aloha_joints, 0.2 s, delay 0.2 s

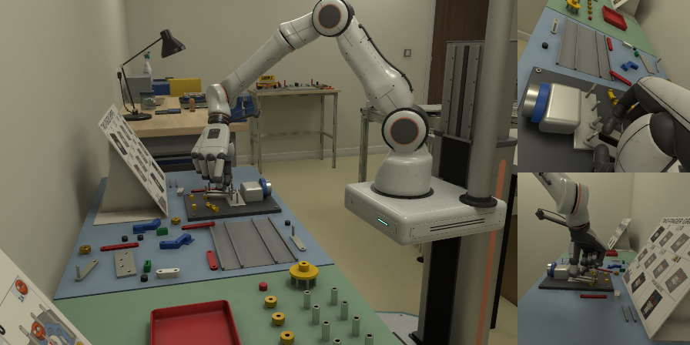R joints 39 29 99 16 80 -140, 521 -219 854, -7 3 -100, 51 86 -1, 8, tips 24 47 155, 24 88 159, 9 65 89, -14 61 80, -32 59 72. Torso joints 456. Base. Camera 804 1017 1264, -29 -92 -28, -95 31 -2
[0.685, 0.506, 1.726, 0.271, 1.401, -2.449, 0.06, 0.024, 0.047, 0.155, 0.024, 0.088, 0.159, 0.009, 0.065, 0.089, -0.014, 0.061, 0.080, -0.032, 0.059, 0.072, 0.456, 0.000, 0.000, 0.000]

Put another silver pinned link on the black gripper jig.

[0.684, 0.504, 1.726, 0.271, 1.400, -2.446, 0.04, 0.024, 0.047, 0.155, 0.025, 0.086, 0.157, 0.009, 0.064, 0.099, -0.014, 0.059, 0.086, -0.030, 0.054, 0.080, 0.499, 0.000, 0.000, 0.000]
